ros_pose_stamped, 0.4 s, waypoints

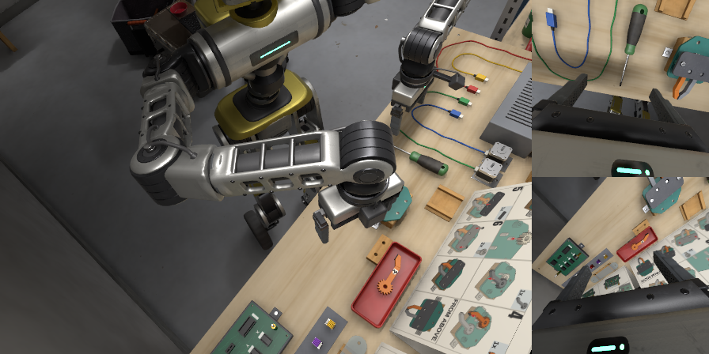R 497 -84 310, 0 0 -100, 9 100 0, 110. L 295 248 142, 6 2 -100, 33 -94 0, 110. Base. Camera 661 -258 881, -49 14 -86, 50 85 -15
right_pose: {position: {x: 0.4968, y: -0.0837, z: 0.3097}, orientation: {x: 0.047, y: 0.999, z: 0.001, w: 0.000}}
right_gripper: {position: 0.1100}
left_pose: {position: {x: 0.2951, y: 0.2478, z: 0.1416}, orientation: {x: -0.985, y: -0.167, z: -0.030, w: 0.006}}
left_gripper: {position: 0.1098}
base: {forward: 0.0000, left: 0.0000, turn_left: 0.000}

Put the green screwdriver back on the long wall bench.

right_pose: {position: {x: 0.4970, y: -0.0836, z: 0.3098}, orientation: {x: 0.047, y: 0.999, z: 0.001, w: 0.000}}
left_pose: {position: {x: 0.2932, y: 0.2481, z: 0.1426}, orientation: {x: -0.986, y: -0.167, z: -0.027, w: 0.007}}
base: {forward: -0.0002, left: 0.0000, turn_left: 0.000}
